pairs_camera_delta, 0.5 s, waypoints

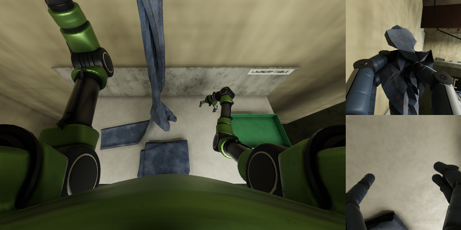R 288 -58 972, 0 45 89, 94 31 -16, 99, tips 0 -59 146, 12 58 147, -12 57 147. L -69 -413 68, 89 -44 -16, 33 84 -43, 0, tips 0 8 142, 12 -10 145, -12 -8 144. Base. Head 0 63. Camera 984, 0 -45 -89

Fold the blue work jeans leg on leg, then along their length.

R: position x=+0 y=+0 z=+0 grip=+1 thumb thumb_x=+0 thumb_y=+0 thumb_z=+0 index index_x=+0 index_y=+0 index_z=+0 middle middle_x=+0 middle_y=+0 middle_z=+0 | L: position x=+0 y=+0 z=-1 rotation rx=+0.1 ry=+0.2 rz=+0.0 grip=-1 thumb thumb_x=+0 thumb_y=-16 thumb_z=-9 index index_x=+0 index_y=+14 index_z=-7 middle middle_x=+0 middle_y=+13 middle_z=-5 | base forward=+0 left=+0 turn_left=+0.0
